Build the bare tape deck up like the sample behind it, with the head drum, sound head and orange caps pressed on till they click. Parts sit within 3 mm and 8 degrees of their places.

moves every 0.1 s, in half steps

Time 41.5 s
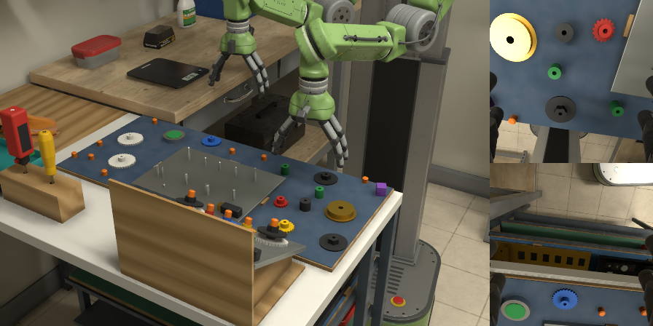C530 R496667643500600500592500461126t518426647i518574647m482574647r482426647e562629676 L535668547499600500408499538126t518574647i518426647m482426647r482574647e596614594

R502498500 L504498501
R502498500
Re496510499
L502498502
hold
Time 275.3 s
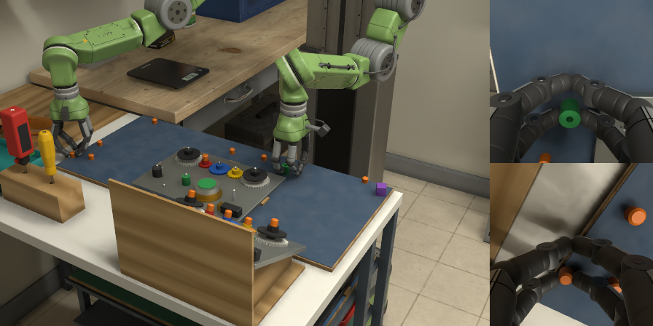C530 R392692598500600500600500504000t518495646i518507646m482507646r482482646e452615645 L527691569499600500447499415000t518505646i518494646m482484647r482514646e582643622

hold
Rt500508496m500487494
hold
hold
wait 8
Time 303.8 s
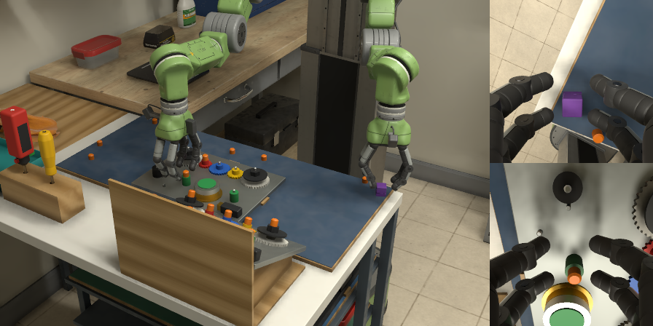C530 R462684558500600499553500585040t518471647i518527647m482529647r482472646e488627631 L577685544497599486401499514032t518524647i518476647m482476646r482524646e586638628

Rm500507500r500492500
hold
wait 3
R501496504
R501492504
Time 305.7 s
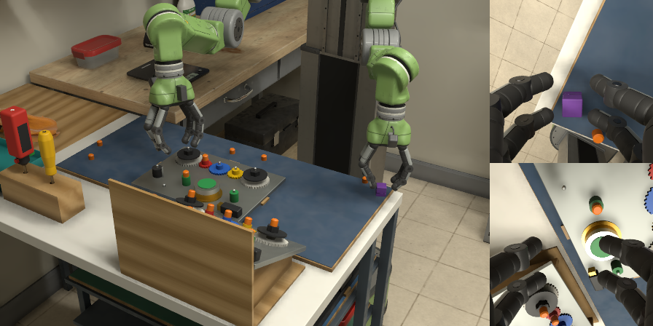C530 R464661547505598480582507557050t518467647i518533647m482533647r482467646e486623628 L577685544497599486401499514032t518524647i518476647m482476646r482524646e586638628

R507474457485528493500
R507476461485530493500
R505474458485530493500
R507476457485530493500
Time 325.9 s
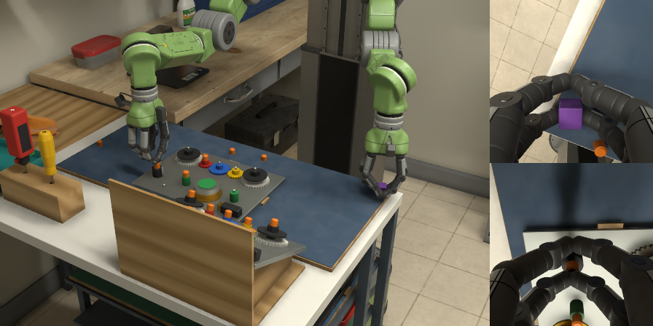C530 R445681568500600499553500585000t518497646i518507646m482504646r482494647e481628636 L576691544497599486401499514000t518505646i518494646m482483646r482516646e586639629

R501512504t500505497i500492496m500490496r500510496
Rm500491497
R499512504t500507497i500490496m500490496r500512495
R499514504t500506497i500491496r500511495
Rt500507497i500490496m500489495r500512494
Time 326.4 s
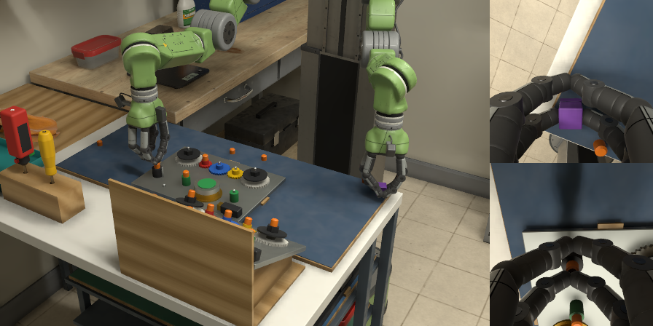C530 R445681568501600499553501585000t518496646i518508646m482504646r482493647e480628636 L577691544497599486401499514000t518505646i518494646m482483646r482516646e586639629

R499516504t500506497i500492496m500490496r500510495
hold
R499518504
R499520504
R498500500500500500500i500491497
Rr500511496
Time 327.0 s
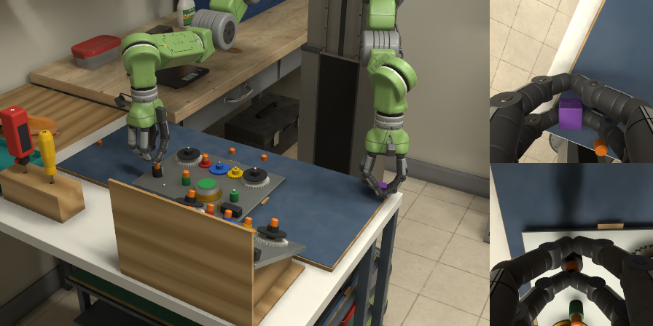C530 R445681568501600499553500585000t518496646i518508646m482504646r482493647e480628636 L577691544497599486401499514000t518505646i518494646m482483646r482516646e586639629

Ri500491496m500491496
R501502504t500507497i500489495m500489495r500513495
Rt500508497i500488495m500488495r500514494
Rt500509496i500487494m500487494r500515493
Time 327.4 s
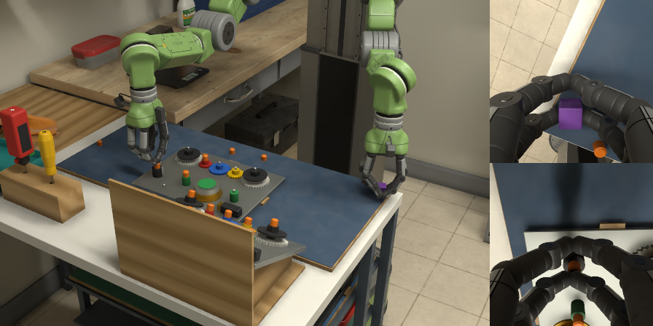C530 R445681568501600499553501585000t518496646i518508646m482504646r482493647e480628636 L576691544497599486401499514000t518505646i518494646m482483646r482516646e586639629

Rt500510495i500486493m500486493r500517492
R501502504502502500500t500508496i500487494m500488494r500515493
Rt500499498i500496497m500498497r500505496
R502500502t500488500i500508500m500511500r500492499
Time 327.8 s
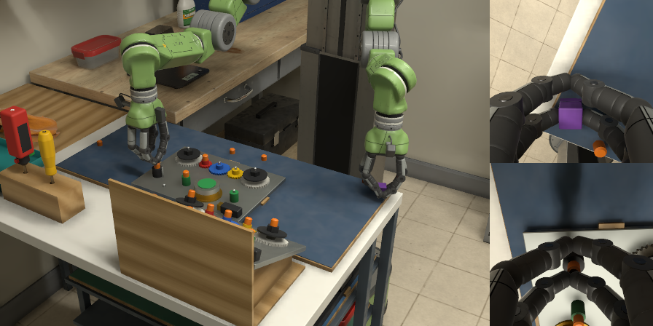C530 R445681568501600499554500584000t518495646i518507646m482505645r482493646e480628636 L576691544497599486401499514000t518505646i518494646m482483646r482516646e586639629

Rt500484500i500513500m500516501r500487499
Rt500487501i500512501r500488501
Rm500510502
hold
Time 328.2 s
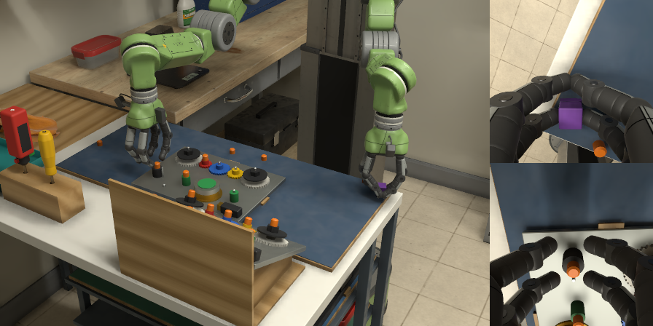C530 R445681568501600500554500584023t518480647i518519646m482519647r482481647e480628636 L576691544497599486401499514000t518505646i518494646m482483646r482516646e586639629

Rm500501500
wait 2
R501500504
R501504504
R500508502
R500510502
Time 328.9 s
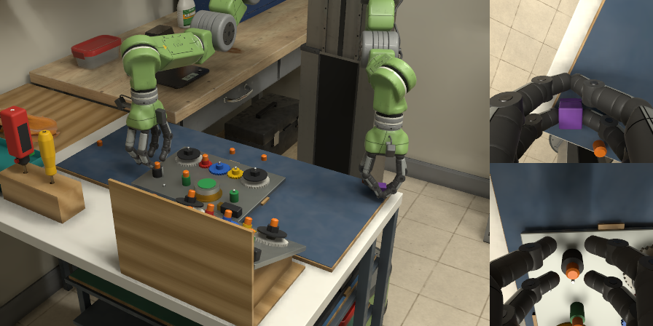C530 R445683568501600500554500584024t518480647i518520646m482520647r482480647e481628636 L576691544497599486401499514000t518505646i518494646m482483646r482516646e586639629

R501508504
R501506504
R502504502
hold
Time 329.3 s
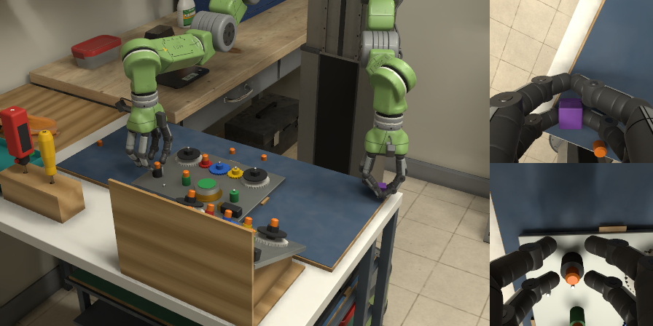C530 R445684568501600500554500584024t518480647i518520646m482520647r482480647e481628636 L576691544497599486401499514000t518505646i518494646m482483646r482516646e586639629

hold
hold
Rt500505500i500496500m500495500r500505500
hold
Rt500505500i500496500m500495500r500506500
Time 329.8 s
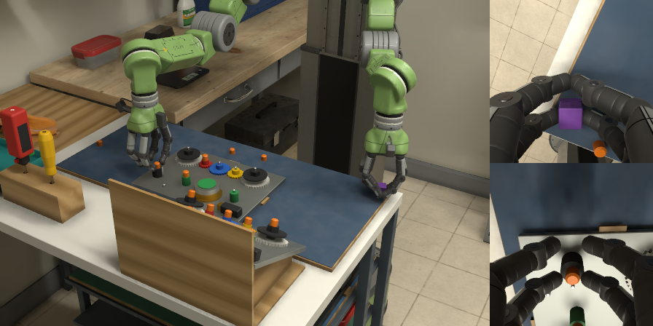C530 R445684568501600500554500584017t518484647i518517646m482516647r482484647e481628636 L576691544497599486401499514000t518505646i518494646m482483646r482516646e586639629

Rt500505500i500496500m500495500r500506500
Rt500505500i500496500m500495500r500505500
Rt500505500i500496500m500499500r500506500
Rt500505500i500495500r500501499
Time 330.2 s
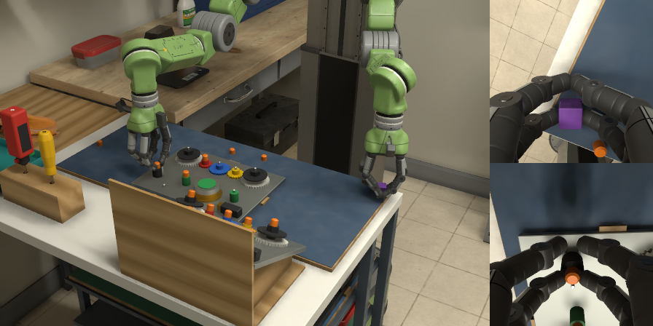C530 R445684568501600500554500584006t518490647i518512646m482514647r482487648e481628636 L576691544497599486401499514000t518505646i518494646m482483646r482516646e586639629

Rt500505500i500495500m500500499
Rt500505500i500495500r500500499
Ri500495500
Ri500495500
Rt500503498i500495498m500494498r500506498
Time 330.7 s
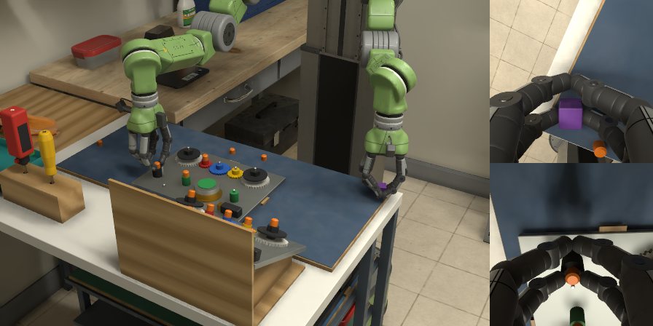C530 R445684568501600500554500584000t518494647i518508647m482515647r482487647e481628636 L576691544497599486401499514000t518505646i518494646m482483646r482516646e586639629

Rt500507496i500491495m500489496r500511496
Ri500491495
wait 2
R500498502
hold
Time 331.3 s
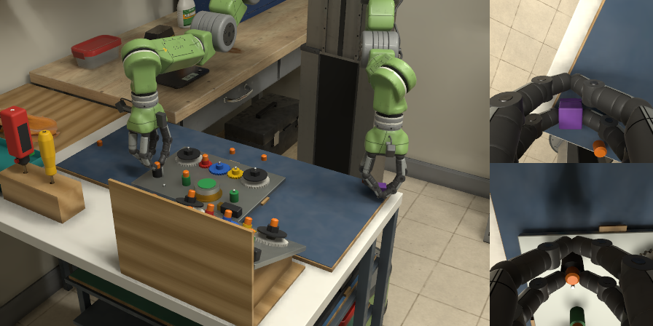C530 R445684568501600500554500584000t518495646i518507646m482513646r482488647e481628636 L576691544497599486401499514000t518505646i518494646m482483646r482516646e586639629

hold
R500496502r500510496
hold
hold
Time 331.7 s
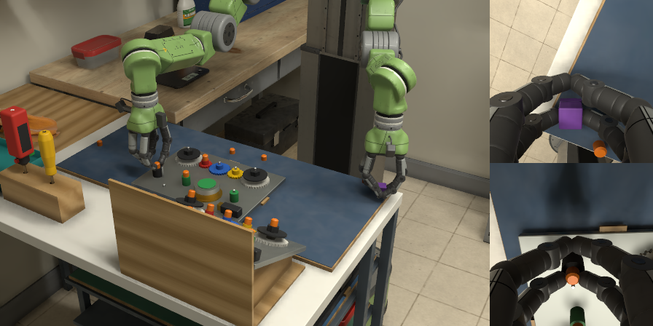C530 R445684568501600500554500584000t518495646i518507646m482513646r482488647e481628636 L576691544497599486401499514000t518505646i518494646m482483646r482516646e586639629

R500498502
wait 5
Rt500505497i500493496m500491496r500509496 L500494502
Rt500497499i500501498m500497498r500502498 L500486502
Rt500488500i500510500m500504500r500494499 L500478502
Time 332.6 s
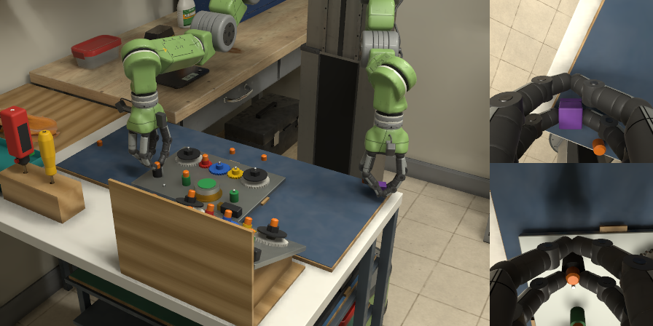C530 R445684568501600500554500584000t518495646i518507646m482514646r482488646e481628636 L576689544497599486401499514000t518505646i518494646m482483646r482516646e586639629

R500496502t500484501i500514501m500507500r500491500 L502470502
R500488502m500507501r500490501 L502458502
R499480504r500494501 L500450502
R494472513m500502500r500498500 L485448504500502500500
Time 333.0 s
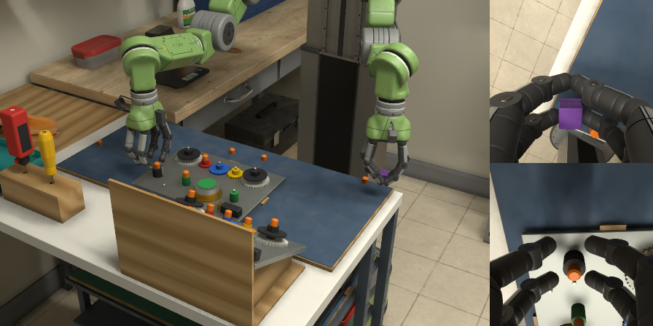C530 R445683568501600499554500584024t518480647i518520646m482520647r482480646e480628636 L576682544497599486401499514000t518505646i518494646m482483646r482516646e586636628

R482466523 L467452505
R465476539 L446468505500506500500
R451490553 L428488506502508500500
R446498558 L420496507502508500500
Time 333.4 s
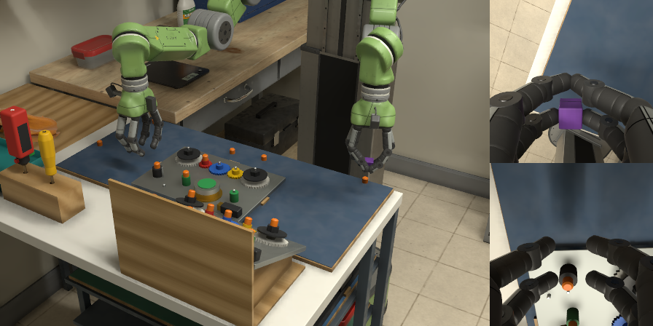C530 R438677576501600499554500584027t518479647i518521647m482521646r482479646e478629640 L565674544497599486402499518000t518505646i518494646m482483646r482516646e585634625

R446498558 L418498507500508500500
R446498558502498502500 L418500507500510502500
R446498558 L419498509500510502500
R446498558 L417498509500510502500
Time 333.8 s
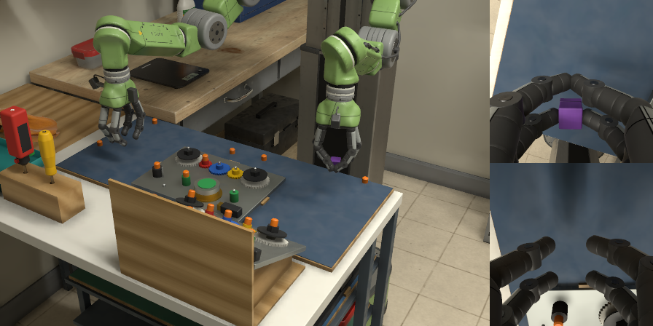C530 R425677588500600500553500585027t518479647i518521647m482521646r482479646e473630646 L547674546496599487403500524000t518505646i518494646m482483646r482516646e583634620

R445498560 L414498506500510502500
R445498560 L414500506500510502500
R446502556 L416500506500508502500
R447516552 L416498502500508502500
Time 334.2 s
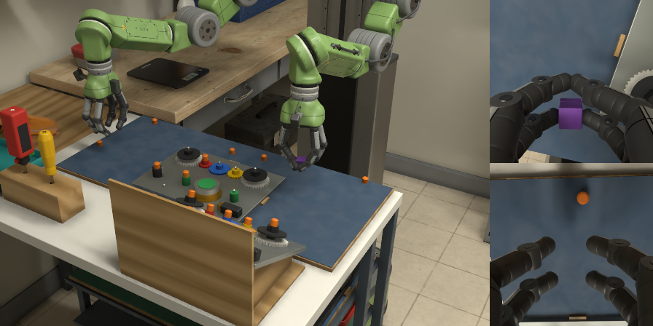C530 R414677599500600500553500585027t518479647i518521647m482521646r482479646e468630652 L530674547496599487405500531000t518505646i518494646m482483646r482516646e576634614

R451530549 L417496500500510502500
R460534544 L418496503500510502500
R469532538 L418496505500510502500
R480522525 L418496505500510502500
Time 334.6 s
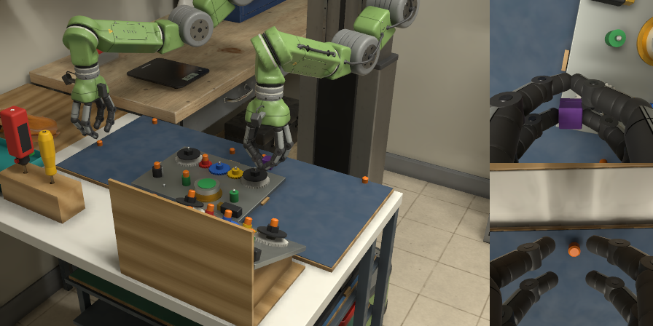C530 R403685610500600500553500585027t518479647i518521647m482521646r482479646e464631656 L508674547495599488408500538000t518505646i518494646m482483646r482516646e566632607

R487512516 L418498505500508502500
R494504509 L418498505500508502500
L418498505499510504500
Re498496498 L418498503499510504500e441492476
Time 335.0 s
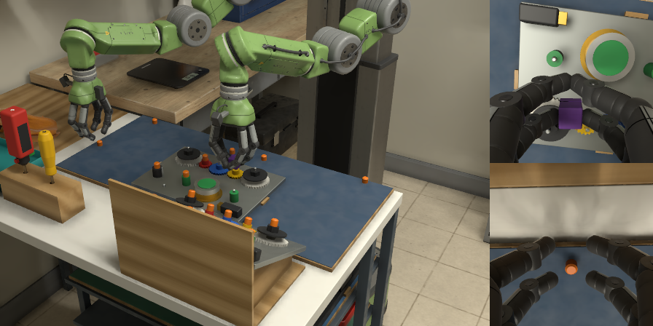C530 R401687612500600500553500585027t518479647i518521647m482521646r482479646e464631657 L490674548494599488410500544000t518505646i518494646m482483646r482516646e554629602

R504498501 L418500503500510502500
L418500503500510502500
L420500505500508502500
L422498505499506504500
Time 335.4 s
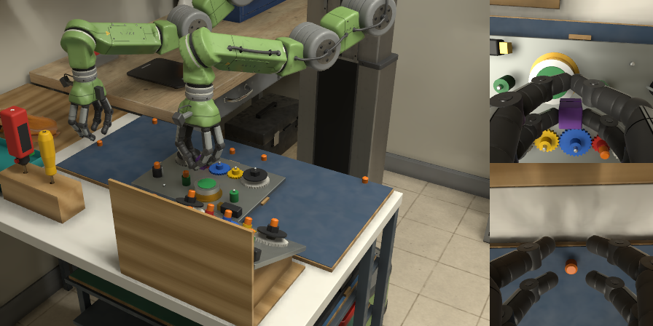C530 R401687612500600500553500585027t518479647i518521647m482521646r482479646e464631657 L473674549494599489413500550000t518505646i518494646m482483646r482516646e540624598

L429498502499506504500
L433500501
L439506502
L453520502
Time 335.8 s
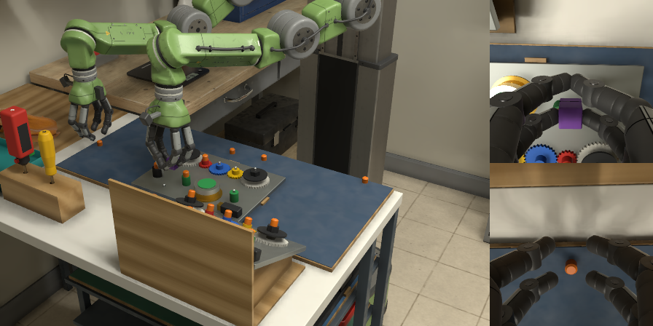C530 R401687612500600500553500585027t518479647i518521647m482521646r482479646e464631657 L455675550493599489415500553000t518505646i518494646m482483646r482516646e527616595

L471532501
L486534500
L494528497
L498520498
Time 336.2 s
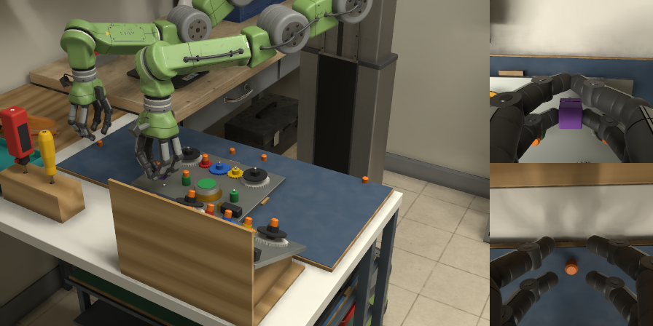C530 R401687612500600500553500585027t518479647i518521647m482521646r482479646e464631657 L450682550492599489415499553000t518505646i518494646m482483646r482516646e523613594

L502512498
L504506501
hold
L504498501
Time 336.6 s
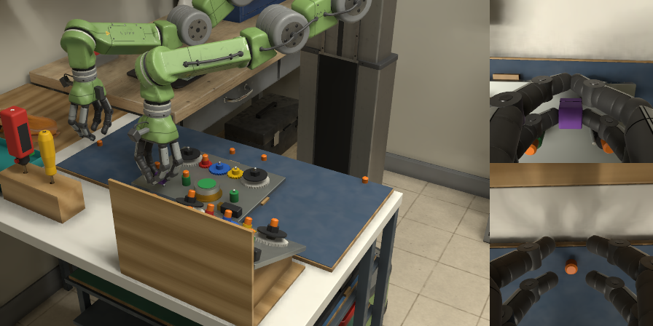C530 R401687612500600500553500585027t518479647i518521647m482521646r482479646e464631657 L449684550492599489415499553000t518505646i518494646m482483646r482516646e523613594

hold
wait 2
L506496499
R504496499
L506498501
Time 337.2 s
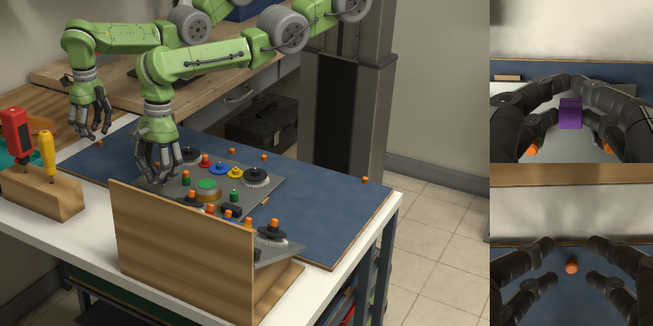C530 R401687612500600500553500585027t518479647i518521647m482521646r482479646e464631657 L449684550492599489415499553000t518505646i518494646m482483646r482516646e523613593

hold
R504498501
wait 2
R504500501
R504504501
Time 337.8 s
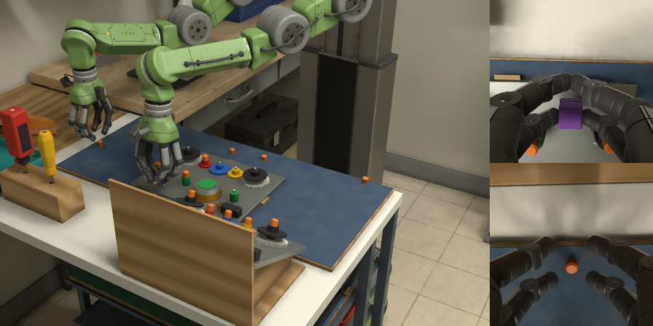C530 R401687612500600500553500585027t518479647i518521647m482521646r482479646e464631657 L449684550492599489415499553000t518505646i518494646m482483646r482516646e523613593

R504508499
R504508499
R504508499 L506498501
R504508501 L506500501
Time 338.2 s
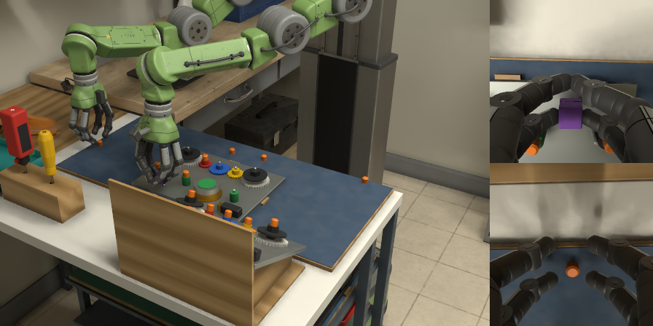C530 R402689611500600500553500585027t518479647i518521647m482521646r482479646e464631657 L450684550492599489415499553000t518505646i518494646m482483646r482516646e523614594

R504508501 L506502501
R504510501 L506502503
R504510501 L508502503
R504508501500502500500
